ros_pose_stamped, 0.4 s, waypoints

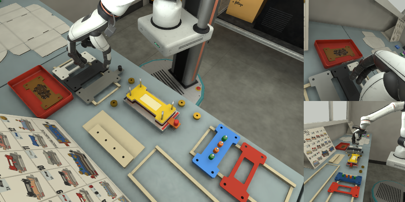R 544 232 101, 1 0 -100, 77 -64 1, 64, tips 21 24 176, 34 109 178, 9 110 178, -14 57 94, -30 56 85. Base. Camera 632 753 561, -32 -48 -82, -85 53 2
pose: {position: {x: 0.5441, y: 0.2320, z: 0.1011}, orientation: {x: 0.906, y: 0.423, z: 0.005, w: 0.003}}
gripper: {position: 0.0643}
thumb: {thumb_x: 0.0213, thumb_y: 0.0238, thumb_z: 0.1764}
index: {index_x: 0.0339, index_y: 0.1092, index_z: 0.1779}
middle: {middle_x: 0.0094, middle_y: 0.1097, middle_z: 0.1781}
ring: {ring_x: -0.0139, ring_y: 0.0573, ring_z: 0.0937}
little: {little_x: -0.0299, little_y: 0.0557, little_z: 0.0850}
base: {forward: 0.0000, left: 0.0000, turn_left: 0.000}

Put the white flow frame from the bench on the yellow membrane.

pose: {position: {x: 0.5964, y: 0.1228, z: 0.0636}, orientation: {x: 0.983, y: 0.186, z: 0.002, w: 0.011}}
gripper: {position: 0.0644}
thumb: {thumb_x: 0.0214, thumb_y: 0.0237, thumb_z: 0.1764}
index: {index_x: 0.0339, index_y: 0.1090, index_z: 0.1779}
ring: {ring_x: -0.0139, ring_y: 0.0573, ring_z: 0.0939}
little: {little_x: -0.0301, little_y: 0.0560, little_z: 0.0842}
base: {forward: 0.0001, left: 0.0000, turn_left: 0.000}
